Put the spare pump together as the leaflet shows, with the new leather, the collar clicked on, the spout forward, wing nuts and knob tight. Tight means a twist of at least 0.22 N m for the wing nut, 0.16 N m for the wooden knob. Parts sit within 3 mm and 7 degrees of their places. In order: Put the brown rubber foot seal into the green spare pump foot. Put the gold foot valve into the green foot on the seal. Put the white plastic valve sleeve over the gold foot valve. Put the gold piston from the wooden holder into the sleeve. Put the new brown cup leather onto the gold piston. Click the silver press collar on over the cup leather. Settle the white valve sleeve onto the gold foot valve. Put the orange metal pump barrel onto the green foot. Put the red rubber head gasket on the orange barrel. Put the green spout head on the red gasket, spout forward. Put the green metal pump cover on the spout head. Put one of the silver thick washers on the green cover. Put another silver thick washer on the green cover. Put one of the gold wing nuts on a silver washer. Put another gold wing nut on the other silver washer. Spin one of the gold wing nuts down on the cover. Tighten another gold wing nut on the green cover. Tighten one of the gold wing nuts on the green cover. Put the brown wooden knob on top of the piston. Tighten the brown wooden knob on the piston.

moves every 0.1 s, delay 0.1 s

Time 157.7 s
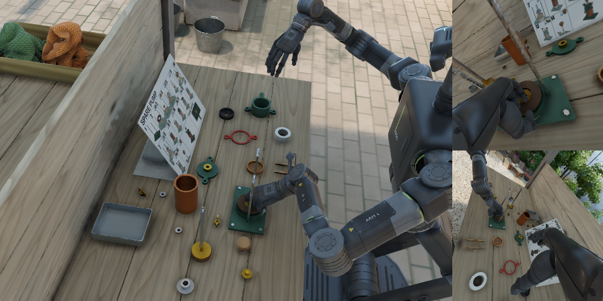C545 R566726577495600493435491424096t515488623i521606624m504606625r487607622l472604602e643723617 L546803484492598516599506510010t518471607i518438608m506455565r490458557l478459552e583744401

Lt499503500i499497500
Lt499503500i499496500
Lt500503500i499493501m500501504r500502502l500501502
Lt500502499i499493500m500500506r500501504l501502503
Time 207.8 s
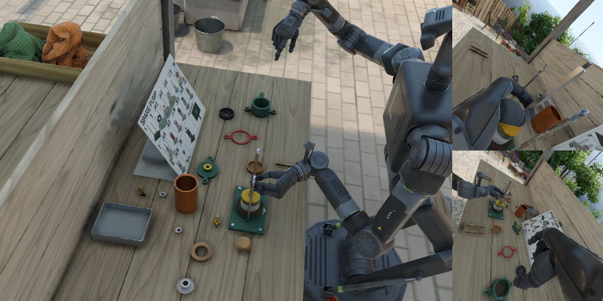C545 R567726601495600492435491424053t515500624i515593625m506543574r490540566l479539560e640729638 L540772483403516515516500599004t515463624i523444626m508444625r490457556l478459551e633786439

L501503499
L501503499
hold
hold
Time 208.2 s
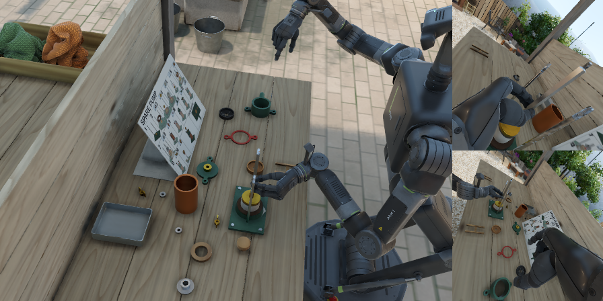C545 R567726601495600492435491424053t515500624i515593625m506543574r490540566l479539560e640729638 L540774483403516515516500599004t515463624i523444626m508444625r490457556l478459551e633786439

hold
L500499499t504484494i499509497m499507497
Lt501500500i500501500m500501500
Lt500501500i500499500m500499500
Lt500501500i499498500m500498500
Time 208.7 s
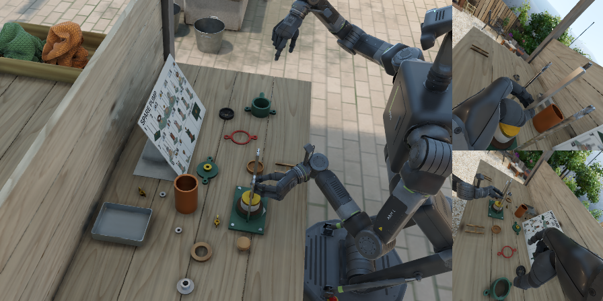C545 R567726601495600492435491424053t515500624i515593625m506543574r490540566l479539560e640729638 L540774483403516515516501599007t515465625i524444626m508443625r490457556l478459551e633786438

Lt500501499i499498499m500498499
Lt501502500i500497500m500497500
Lt500508500i500492500m500492500r500502504l500500502
Lt500509500i500490500m499491500l500501503
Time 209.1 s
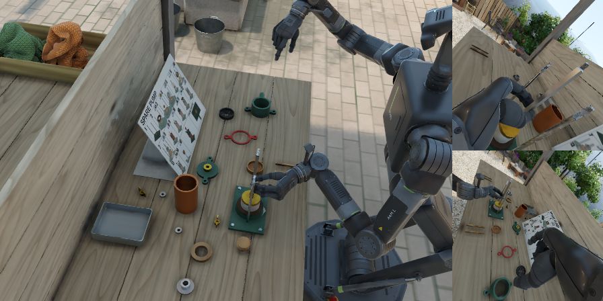C545 R567726601495600492435491424053t515500624i515593625m506543574r490540566l479539560e640729638 L540774483402516515516500599011t515466624i523441625m508441625r490457556l478459551e633786439

Lt500506500r500502507l501502506
Lm499497500r500500504
Li501499500r500500504l500500503
Ll500500502
